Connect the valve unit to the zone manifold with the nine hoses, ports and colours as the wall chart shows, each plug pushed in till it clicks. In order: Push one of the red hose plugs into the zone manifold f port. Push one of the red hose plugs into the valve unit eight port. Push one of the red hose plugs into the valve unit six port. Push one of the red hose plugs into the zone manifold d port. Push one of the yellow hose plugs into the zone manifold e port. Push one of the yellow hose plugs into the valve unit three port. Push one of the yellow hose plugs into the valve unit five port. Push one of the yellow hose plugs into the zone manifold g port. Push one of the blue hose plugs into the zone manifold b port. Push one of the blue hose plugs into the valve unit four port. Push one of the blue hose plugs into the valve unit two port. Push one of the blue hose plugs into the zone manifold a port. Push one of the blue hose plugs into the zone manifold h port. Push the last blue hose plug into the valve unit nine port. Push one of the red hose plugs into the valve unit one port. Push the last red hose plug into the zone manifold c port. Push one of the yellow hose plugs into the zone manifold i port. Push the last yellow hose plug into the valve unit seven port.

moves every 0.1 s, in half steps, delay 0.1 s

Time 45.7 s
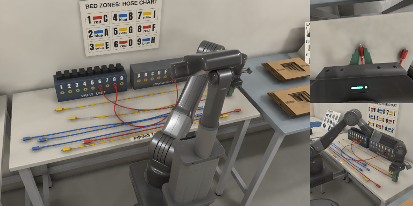C541 R621753563500600500533500406015e566654501

R483436496500480500500
R467430498500472500500
R448432498500464500500
R425448497500460500500
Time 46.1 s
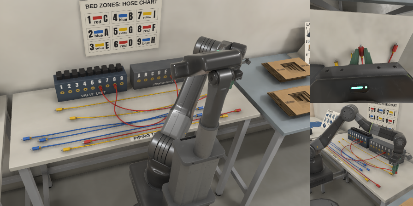C541 R616739563500600500549500413015e561647497

R410468494500460500500
R400486495500458500500
R394496494500456500500
R392500495500456502500
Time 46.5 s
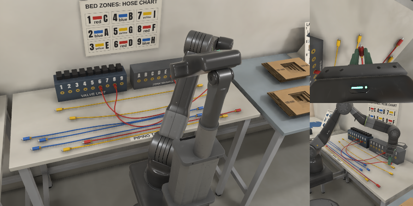C541 R596733562501600500574500433015e550638491

R392498495499456502500
R394498494498456500500
R391498493500456500500
R391498493500456502500
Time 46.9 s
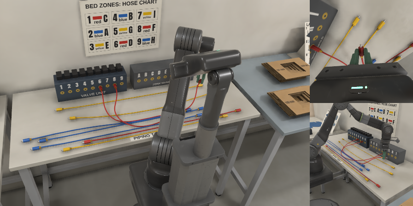C541 R573734561501600500592499461015e539633487

R391498493500456502500
R392500495500456500500
R392500495500456500500
R392500495500456502500
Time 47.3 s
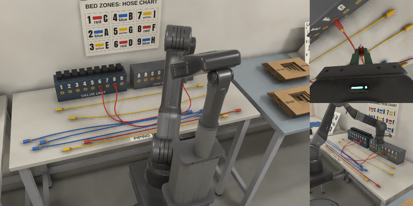C541 R549734560501600500600499494015e528629483

R394502496500456502500
R408508503500460500500
R429518511500468500500
R454530523500480502500
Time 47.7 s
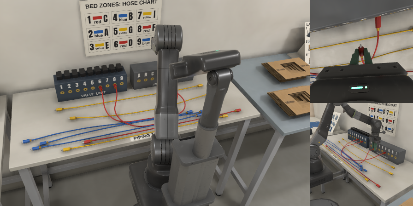C541 R528735561501600500597499525015e519628482

R474536531500488502500
R485528534
R489514531
R494504518
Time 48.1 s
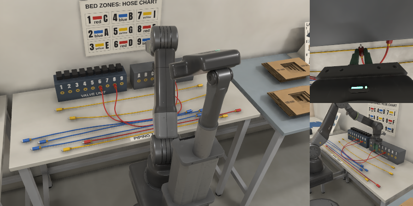C541 R522742568500600500594500533015e516633489

hold
hold
hold
hold
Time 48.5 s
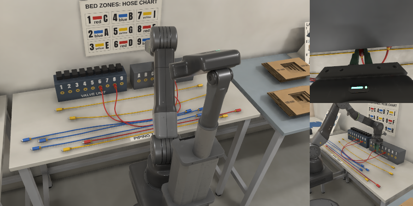C541 R521742569500600500595500533015e515634491

hold
R501500498
hold
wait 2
R497498505
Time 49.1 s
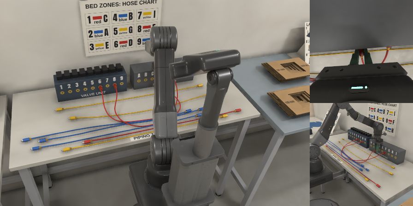C541 R522743569500600500595500533015e515634491

R496498511
R495500515
R493498516
R490498521
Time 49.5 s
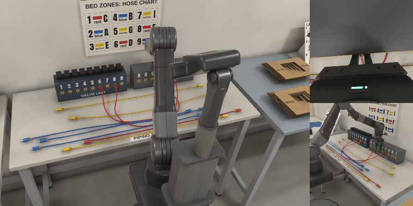C541 R521743572500600500595500533015e515635493

R491500525
R492500520
hold
R499500504
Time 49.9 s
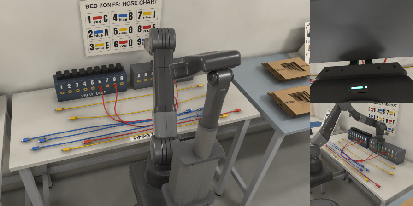C541 R520743574500600498595500533015e514638495

R501498498
hold
hold
hold
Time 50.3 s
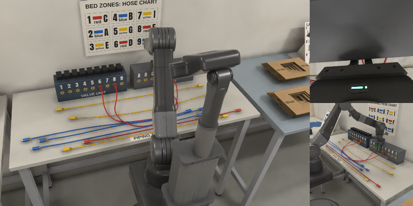C541 R520743574500600500595500533015e514637495

R500498498502500500514
R501498498502500500510
R501498498500500500500
hold
hold
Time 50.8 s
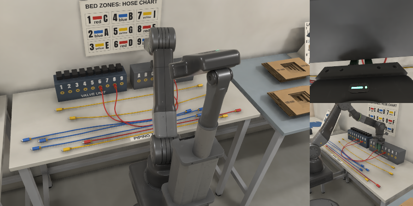C541 R520743574500600500594500533022e514637495

hold
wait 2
R502478489
R508458480
R515452478500506500500
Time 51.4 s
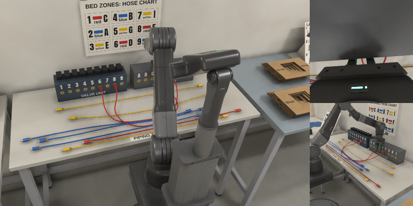C541 R520741574500600500595500533025e514636493

R523458484500516500500
R537464491500532500500
R554470495500548500500
R567482505500556500500
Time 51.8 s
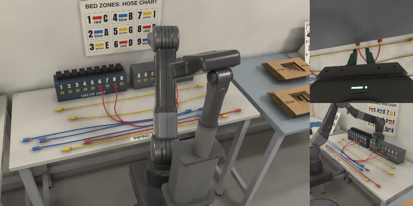C541 R526732570500600500598500520025e517632488

R573492512500558500500
R574498516500558500500
R573500514500558498500
R573498514500558498500
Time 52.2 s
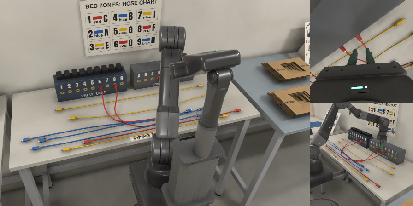C541 R541730573500600500597500477025e524633490

R574496516500558500500
R574498516500558500500
R573500514502558500500
R573502514501558498500
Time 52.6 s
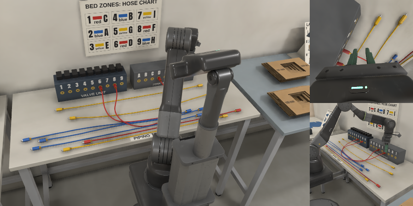C541 R558729577500600499578500437025e531637495

R571504514500558498500
R565512514500552500500
R556520511502544500500
R543530508502528500500
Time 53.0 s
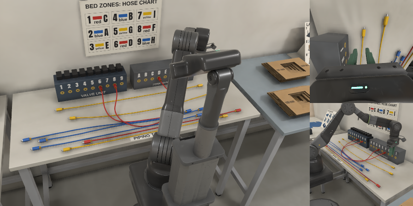C541 R573731580500600499545500411025e539642500

R530540505500512500500
R519544502
R510542500
R503526497
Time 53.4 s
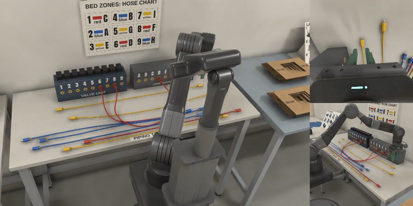C541 R581740582499600499532500405025e543647504

hold
hold
hold
hold
